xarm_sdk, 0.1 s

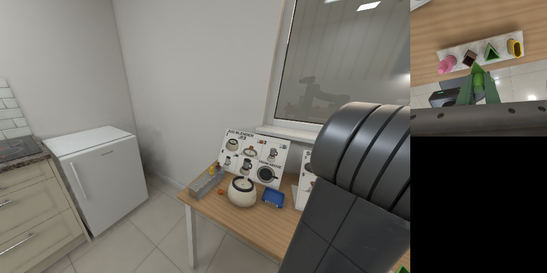R 400 -245 226, 0 2 -100, -13 -99 -2, 17. Base. Camera -94 53 595, 76 54 -37, 58 -81 0
arm.set_servo_cartesian([400.2, -244.8, 225.8, -179.0, 0.1, -7.2])
arm.set_gripper_position(128)
base.move(0.0, 0.0, 0.0)

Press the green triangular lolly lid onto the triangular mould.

arm.set_servo_cartesian([404.1, -275.5, 209.6, -179.6, 0.0, -7.6])
arm.set_gripper_position(0)
